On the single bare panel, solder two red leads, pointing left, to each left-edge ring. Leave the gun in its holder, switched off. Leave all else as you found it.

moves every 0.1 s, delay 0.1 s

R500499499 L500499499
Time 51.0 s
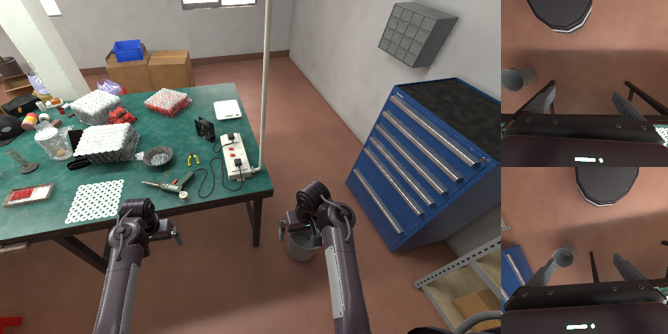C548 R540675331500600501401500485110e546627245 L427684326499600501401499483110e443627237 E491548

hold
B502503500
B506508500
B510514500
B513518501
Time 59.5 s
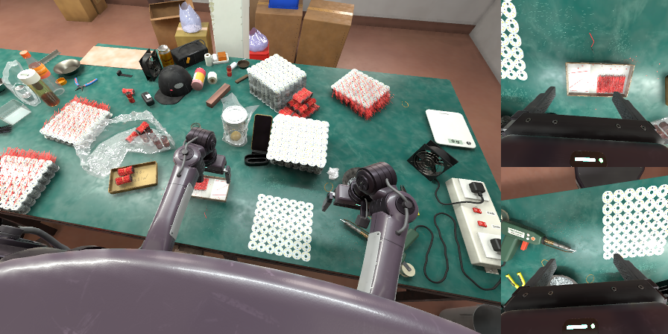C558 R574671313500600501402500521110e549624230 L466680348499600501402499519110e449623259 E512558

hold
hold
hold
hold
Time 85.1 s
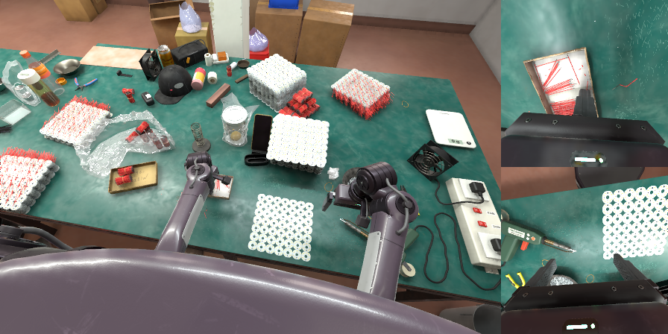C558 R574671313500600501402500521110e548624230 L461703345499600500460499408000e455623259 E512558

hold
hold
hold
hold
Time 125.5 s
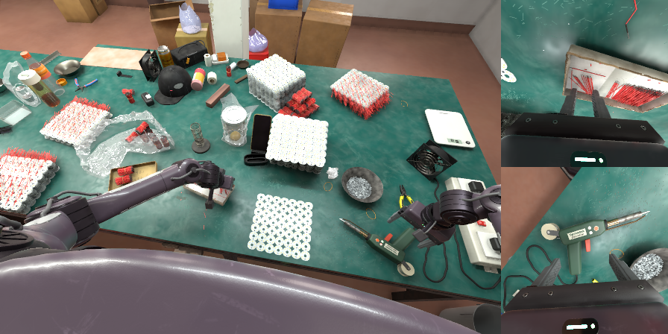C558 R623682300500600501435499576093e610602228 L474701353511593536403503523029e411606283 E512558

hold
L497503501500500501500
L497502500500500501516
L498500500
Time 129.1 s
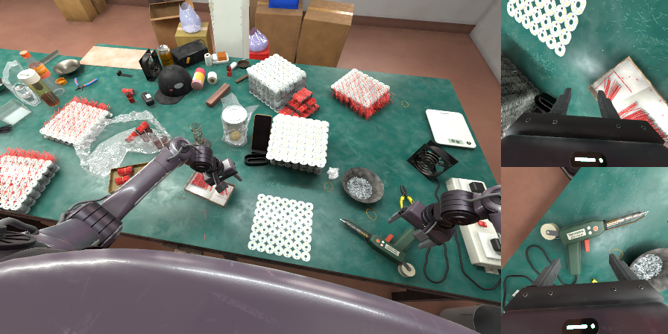C558 R624681300500600501435499576093e611602227 L485694351538592513413540471050e420612280 E512558

L500508499
L500507500
L499506500
L499505499
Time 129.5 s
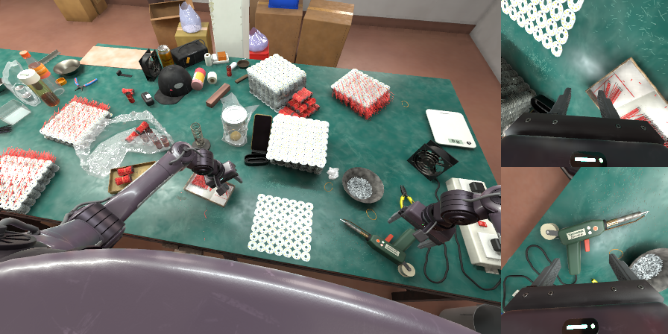C558 R624681300500600501435499576093e610602227 L485698351538591513413540471050e422612280 E512558

L499504498
L497502497500503500500
L494501496500507500500
L492501496500508500500
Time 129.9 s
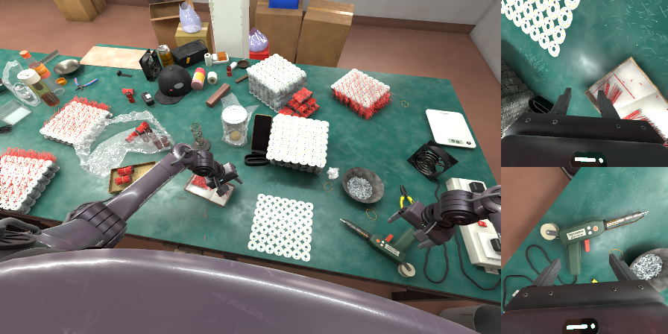C558 R624681300500600501435499576093e610602227 L485700351538591512413540473050e422612280 E512558

L491502497500508500500
L491502497500509500500
L490501496499508500500
L494496496499505500500
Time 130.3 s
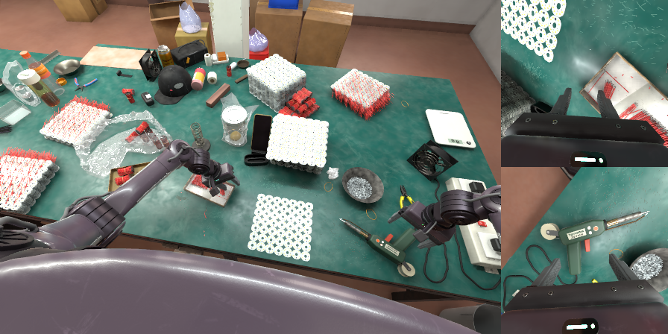C558 R624681300500600501435499576093e610602227 L482700350540591508410541485049e421611283 E512558

L498492497500502502487
L494493500500501508500
L488498501499501514500
L486501502499501517500
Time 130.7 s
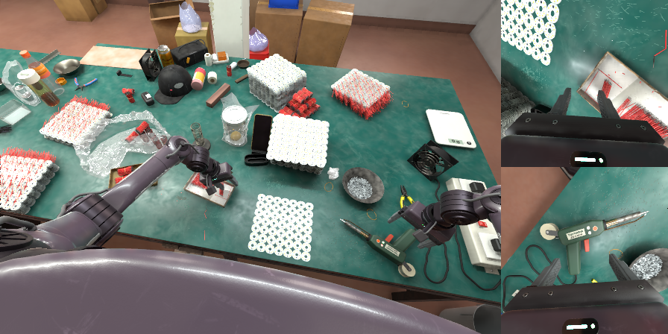C558 R624681300500600501435499576093e611602227 L480698349535594505407535489050e421610284 E512558

L485501502498501518500
L484500502498502519500
L485500502498502517500
L490500501499501510500
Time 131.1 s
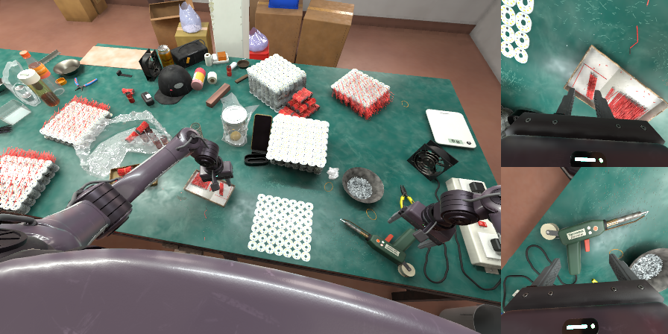C558 R624681300500600501435499576093e610601227 L472698351505600502401505491036e427607291 E512558

hold
hold
hold
hold
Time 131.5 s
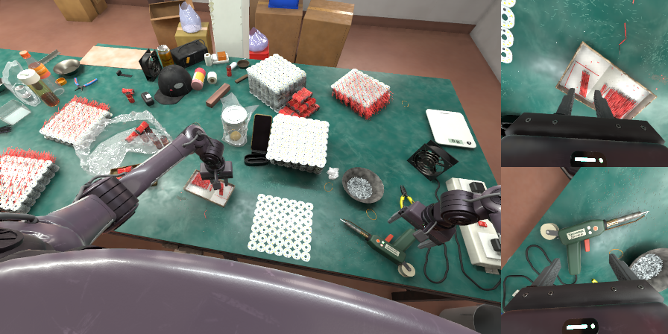C558 R624681300500600501435499576093e610601226 L471698351500600501400500491036e428607292 E512558

hold
L501500499
hold
hold
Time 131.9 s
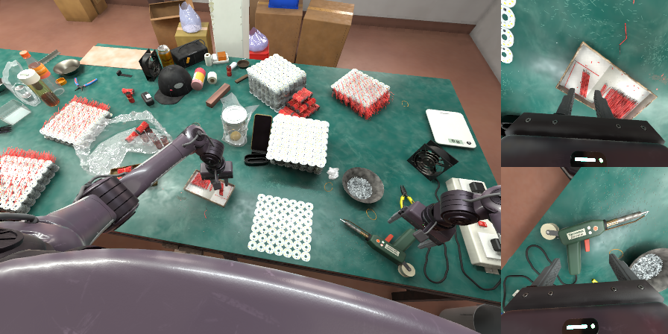C558 R624681300500600501435499576093e610601226 L471699351500600501400500491036e428607292 E512558

hold
L500503492500503500500
L502507487500505500500
L501509490e500500500
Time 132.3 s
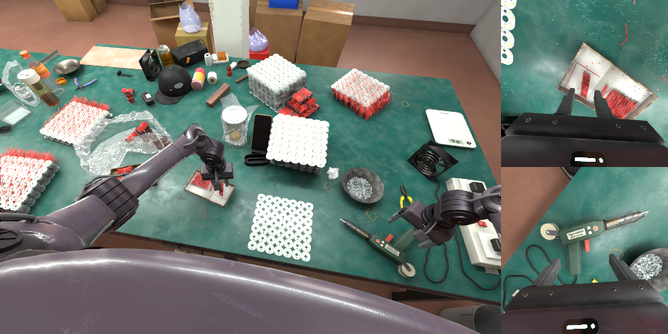C558 R624681300500600501435499576093e610601226 L471699350500600501400500493036e428607291 E512558

L499509496500501500500
L498508500
L499506499
hold
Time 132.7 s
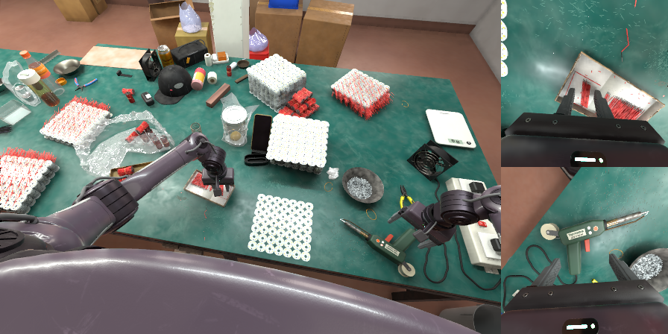C558 R624681300500600501435499576093e610601227 L472704347499600501400499496036e428607291 E512558

hold
hold
L500502499500500500494
hold
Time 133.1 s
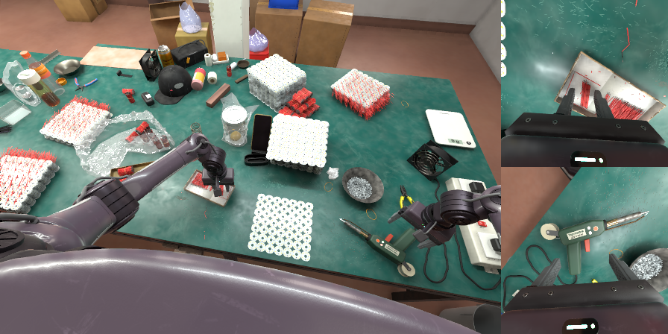C558 R624681300500600501435499576093e610602227 L472704348499600501400499496036e428607291 E512558

hold
hold
L499502499500500500504
L499502499500500500495
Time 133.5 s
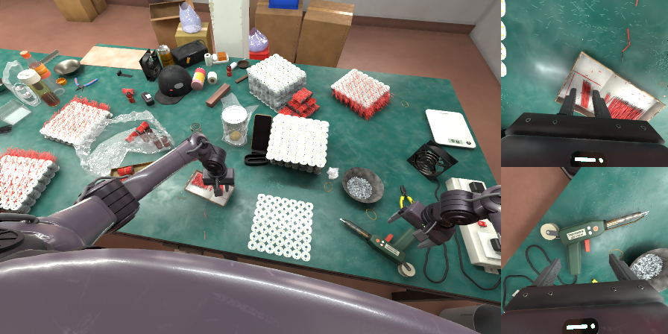C558 R624681300500600501435499576093e610602227 L472704348499600501400499496030e428607291 E512558

hold
hold
L499502499500500500494
hold
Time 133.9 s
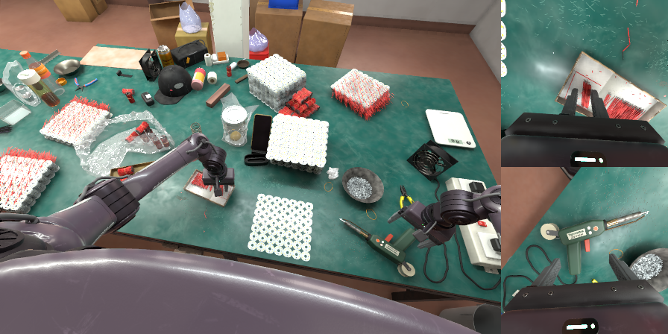C558 R624681300500600501435499576093e610602227 L472704348499600501400499496025e428607291 E512558

L498502499500500500495
hold
L498502499500500500495
hold
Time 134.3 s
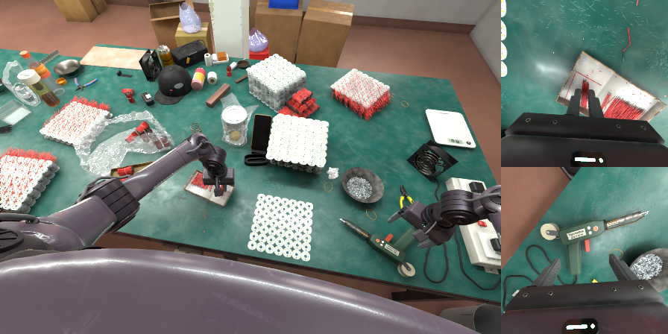C558 R624681300500600501435499576093e610602227 L472704348499600501400499496014e428607291 E512558

hold
L499502499500500500497
hold
hold
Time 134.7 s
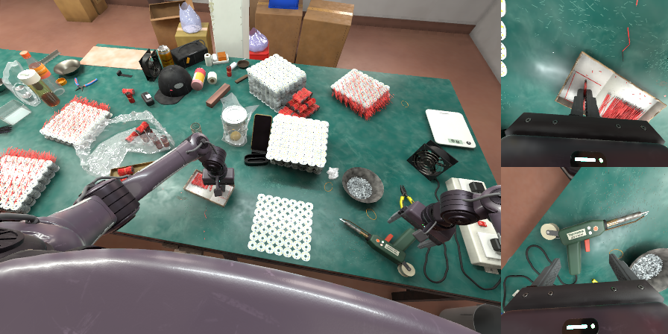C558 R624681300500600501435499576093e610602227 L472704348499600501400499496004e428607292 E512558

L499502499500500500497
hold
hold
L499502499500500499504
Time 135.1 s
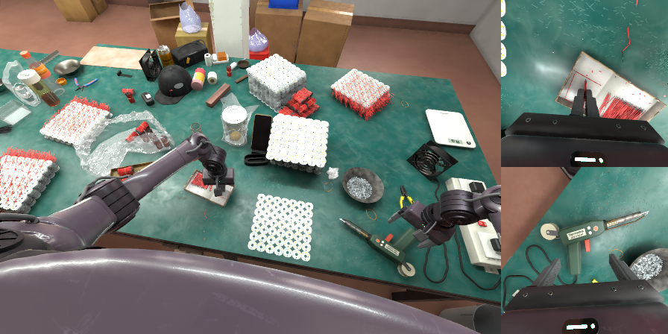C558 R624681300500600501435499576093e610602227 L472704348499600501400499496004e428607292 E512558

hold
L499502499500500500500
hold
L499500499
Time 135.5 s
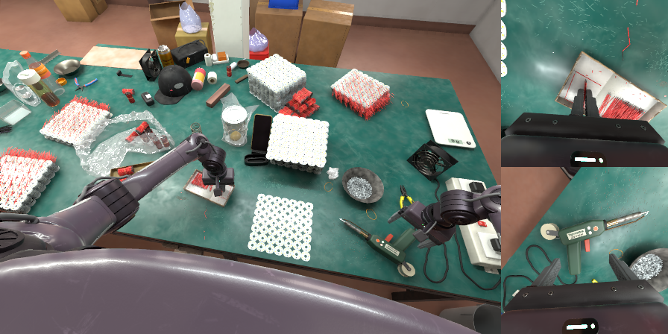C558 R624681300500600501435499576093e610602227 L472704348499600501400500496004e428607291 E512558

L499497499
L498491499
L498485500
L499477499
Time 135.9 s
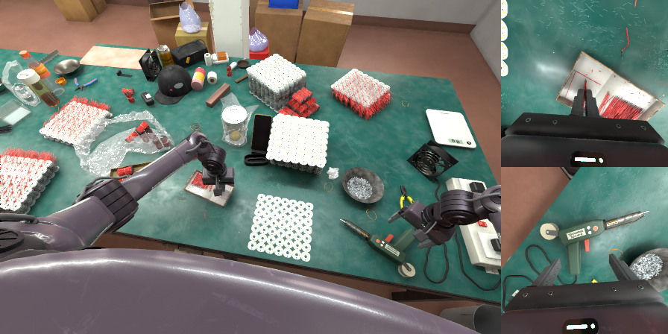C558 R624681300500600501435499576093e610601226 L472702347499600501400499496004e427607291 E512558

L499472499
L499479499
L499492500
hold
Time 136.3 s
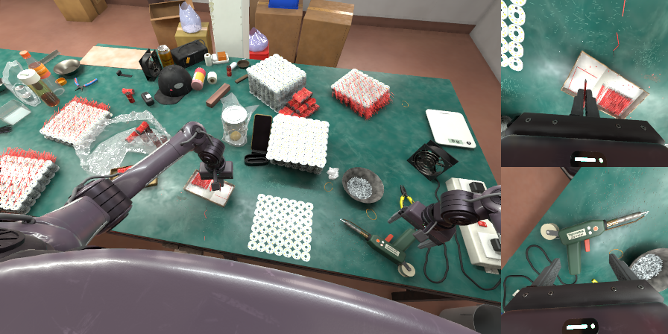C558 R624681300500600501435499576093e611602227 L472692348499600501400500496004e425606291 E512558

hold
hold
hold
hold
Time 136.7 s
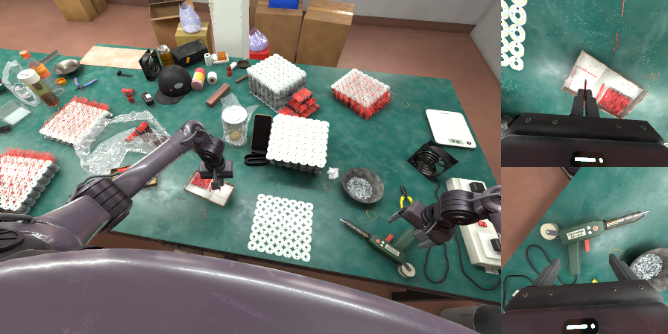C558 R624681300500600501435499576093e610601226 L472692348499600501400499496004e425606291 E512558

L500499499e507507493
Le512514486
Le514516483
Le515515483
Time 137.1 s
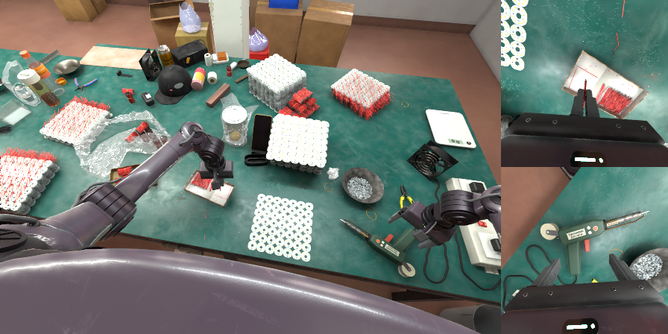C558 R624681300500600501435499576093e611602226 L472692348500600501400500496004e427610288 E512558

Le520518478
Le517514481
Le515511483
Le515510483
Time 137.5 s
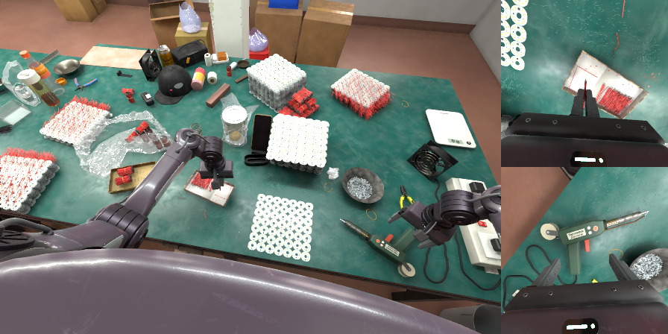C558 R624681300500600501435499576093e610602227 L472692348500600501400500496004e434616280 E512558

Le519512478
Le513508484
L499499499
hold
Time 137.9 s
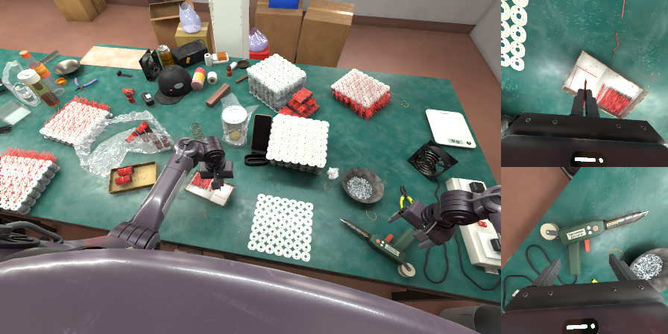C558 R624681300500600501435499576093e610602227 L472692348500600501400500496004e440620272 E512558

hold
L490500493500493500500
L482500486500485500500
L480500482501482499500
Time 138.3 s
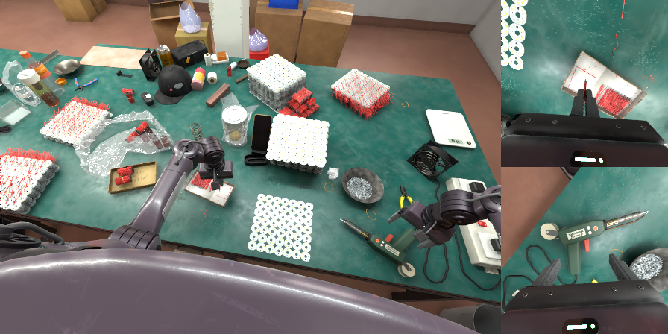C558 R624681300500600501435500576093e610602226 L470692347499600501400499491004e440620270 E512558

L480500482501482500500
L479502482500483500500
L480503483499483500500
L480502484500482500500
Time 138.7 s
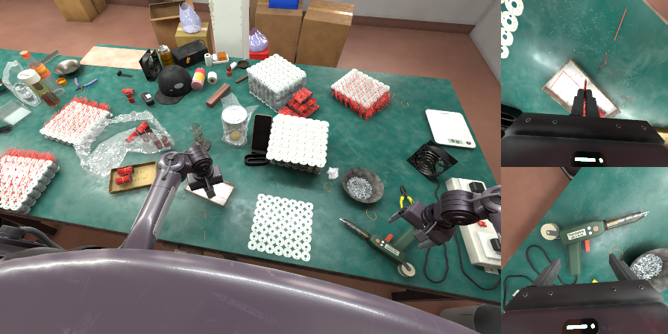C558 R624681300500600501435499576093e610602227 L462693339499600501406500465004e439623259 E512558

L480500485500482500500
L479500484500483500500
L479501483500483500500
L479502483500483500500
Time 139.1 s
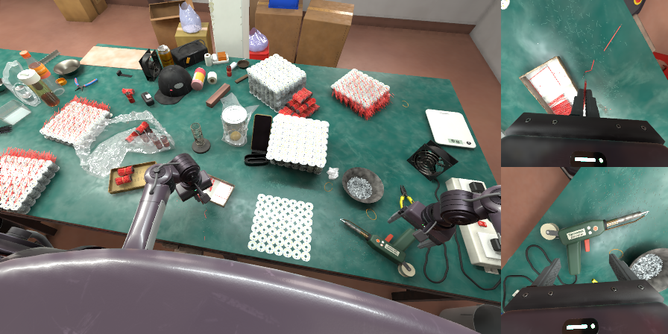C558 R624681300500600501435499576093e610602227 L453693332499600501420500441004e439624249 E512558

L479503483500483500500
L478503484500483500500
L478502484500483500500
L479502484500482501500
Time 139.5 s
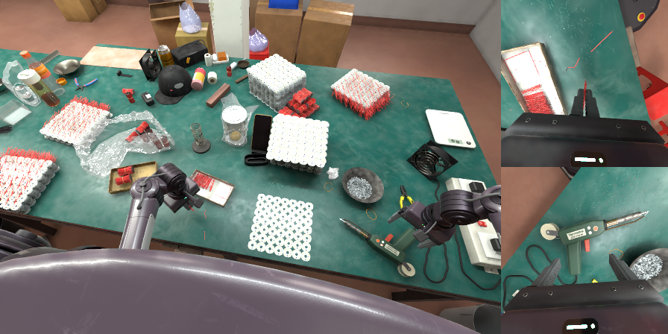C558 R624681300500600501435499576093e610602227 L444694325499600500438500421004e439624241 E512558

L479503484500482501500
L479502484500483500500
L479502484500483500500
L479502483500483500500
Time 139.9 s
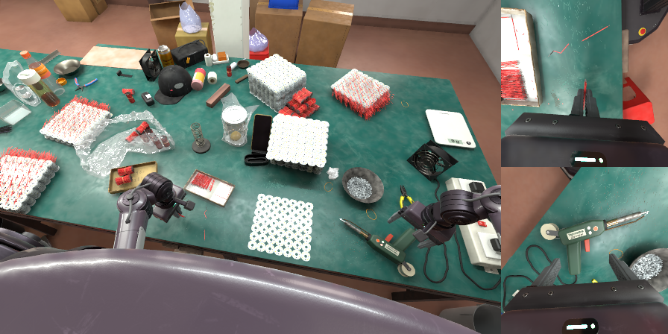C558 R624681300500600501435499576093e611602227 L434696318499600500465499406004e442623232 E512558

L481503483500484500500
L487511483500490500500
L493518484
L496516488
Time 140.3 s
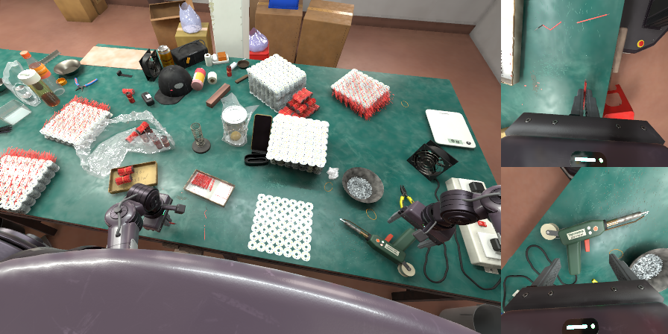C558 R624681300500600501435499576093e610602227 L427699311499600499484499401004e441622227 E512558

L498510494
L499505498
L500503499500500500514
L500502499500500500505
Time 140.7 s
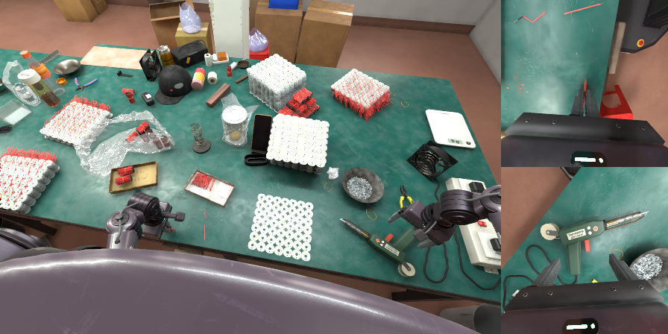C558 R624681300500600501435499576093e611602227 L427703308499600499484499401004e440621226 E512558

L500501500
L500500505
L501500513501500500494
L504500525e494505523
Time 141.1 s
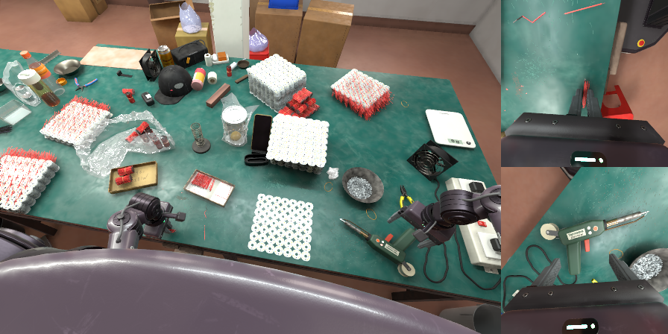C558 R624681300500600501435499576093e611602228 L427704309499600499484499401007e439621227 E512558

L506499534e494506533
L506499541
L505499542500500500500
L507499540
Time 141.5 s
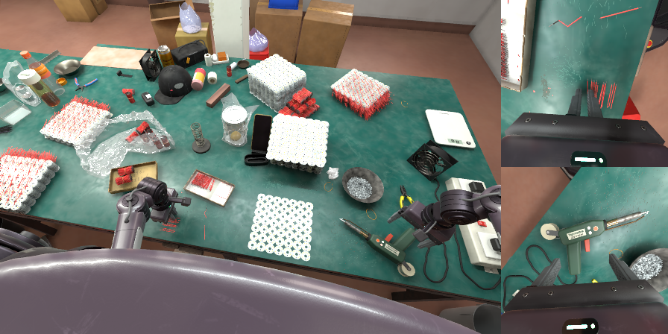C558 R624681300500600501435499576093e611602227 L429704324498600500484500401011e437624239 E512558

L507498536
L505494523
L501489510
L500483500501500500503
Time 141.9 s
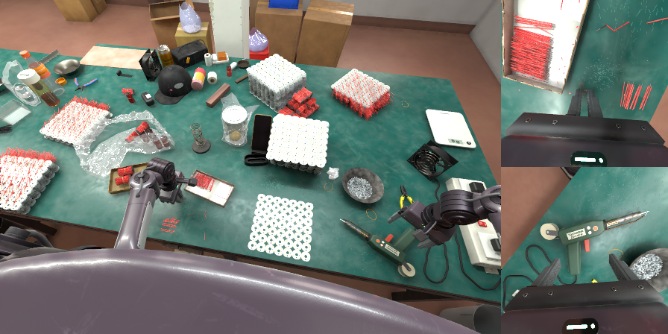C558 R624681300500600501435500576093e611602227 L432703339498600499484499401011e437624253 E512558

L497480494500500500497
L486487483
L474495474500500500495
L468497470
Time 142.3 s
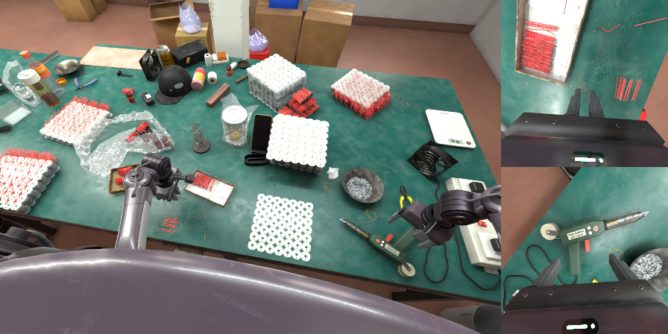C558 R624681300500600501435499576093e610602227 L430696336498600500484499401014e440624250 E512558

L470497472
L482498482
L494499494
hold
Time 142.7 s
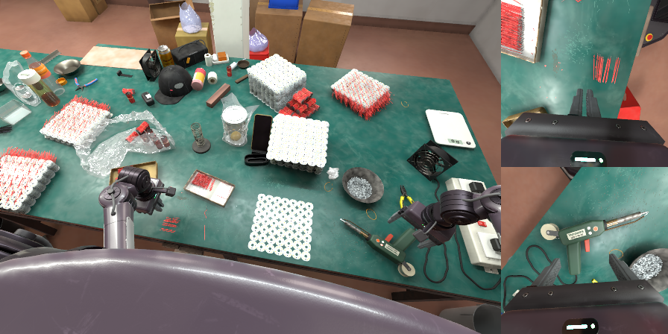C558 R624681300500600501435499576093e611602227 L419695325498600500484500401008e442624242 E512558

hold
hold
hold
L499500499500500499503
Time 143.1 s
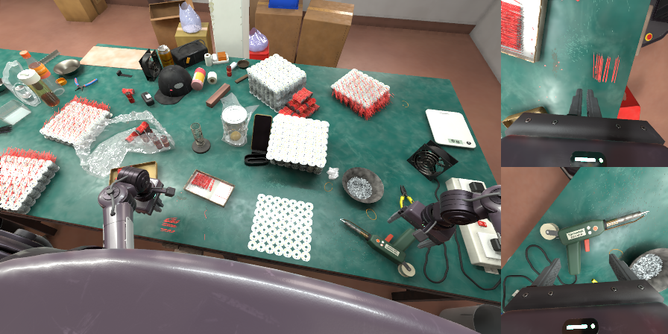C558 R624681300500600501435499576093e610602227 L418695325498600500484499401008e441624242 E512558

L499500499500500499503
L500500499500500500503
L500500499500500500503
L499499499500500500497
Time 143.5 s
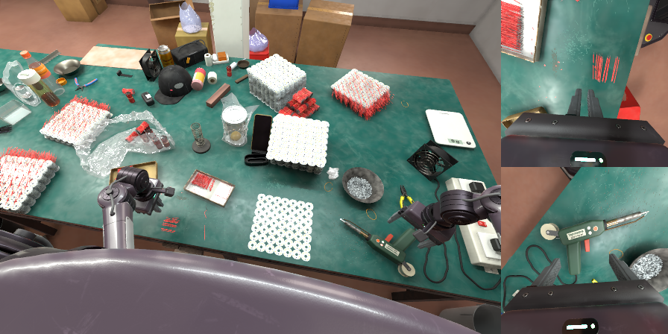C558 R624681300500600501435499576093e611602227 L418695325499600500484499401011e442624242 E512558

hold
L499500500500500500497
L500500500500500500496
hold
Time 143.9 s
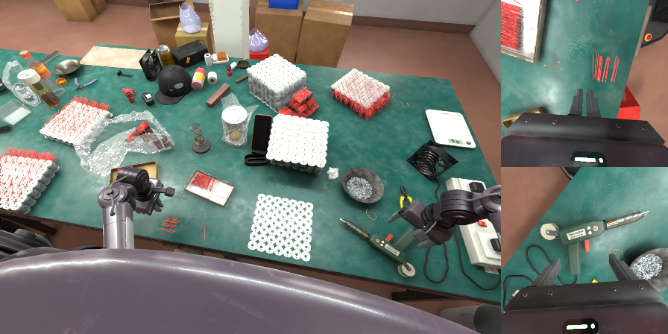C558 R624681300500600501435499576093e611602227 L418695325499600499484499401007e442624242 E512558

L499500499
hold
hold
hold
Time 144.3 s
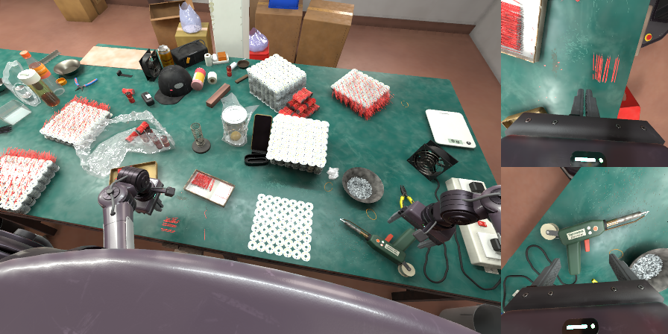C558 R624681300500600501435499576093e611602227 L418695325499600500484499401004e442624242 E512558

hold
hold
hold
hold
